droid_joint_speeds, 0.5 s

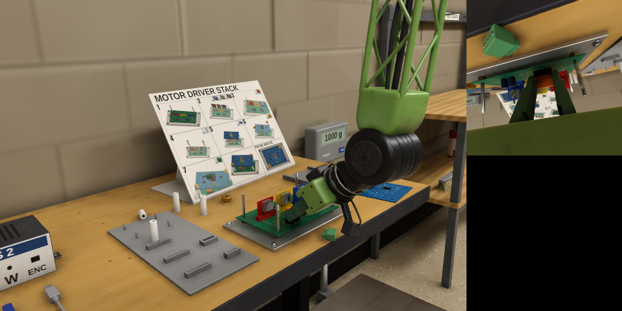R joints -20 51 123 49 -45 -6, 846 143 836, 69 -33 -65, 43 90 0, 28. Torso joints 662. Base. Camera 649 840 1157, 41 -88 -26, -91 -41 -5

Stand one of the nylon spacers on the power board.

[0.00, 0.01, 0.00, 0.00, -0.01, 0.00, 0.59, 0.001, 0.000, 0.000, 0.000]
